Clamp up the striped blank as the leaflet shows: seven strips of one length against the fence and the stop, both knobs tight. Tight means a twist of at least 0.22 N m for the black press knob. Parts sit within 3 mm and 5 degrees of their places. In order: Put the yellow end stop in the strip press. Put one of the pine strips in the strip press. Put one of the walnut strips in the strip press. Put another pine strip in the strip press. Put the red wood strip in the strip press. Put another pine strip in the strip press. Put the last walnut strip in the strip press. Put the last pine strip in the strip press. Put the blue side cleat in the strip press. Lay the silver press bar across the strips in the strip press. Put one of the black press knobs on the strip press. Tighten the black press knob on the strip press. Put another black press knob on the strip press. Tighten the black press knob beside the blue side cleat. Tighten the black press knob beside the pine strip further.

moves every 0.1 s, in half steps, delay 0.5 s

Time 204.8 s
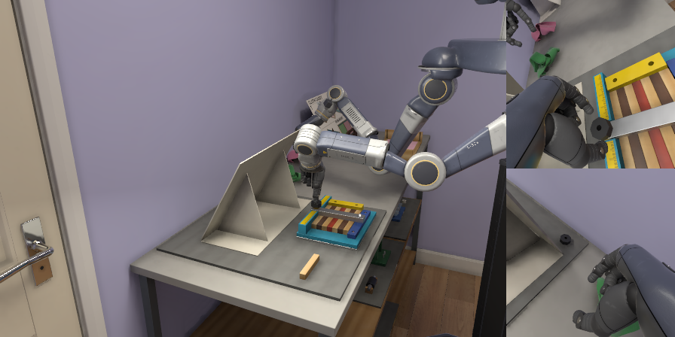C520 R544614617494596474403500523028t515517625i515576625m506543574r490540566l479539560e612616585 L547627538499600500477500403026t515481624i515425625m507456574r490460566l478461559e604592479

R396536476503476503500 L560492381505438504500
R405548462505470504500 L560492381505438504500
R417558452507468504500 L558490380504438501500
R432560450506470506500 L556490380504438501500
R456552462504478506500 L556492382505438504500
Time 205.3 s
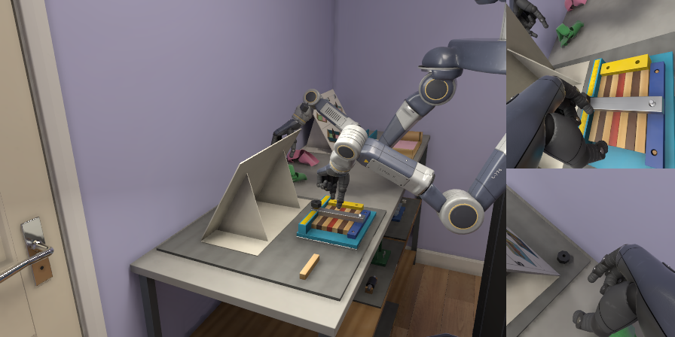C520 R523618617499596473401503516028t515517625i515576625m506543574r490540566l479539560e601609589 L558623515496600503518504402026t515481624i515425625m507456574r490460566l478461559e622613466

R476538477504488506500 L558494382505438504500
R493520489503496503500 L562494383504438501500
L563494384504438501500
L563496386503438503500
L558498393503442503500
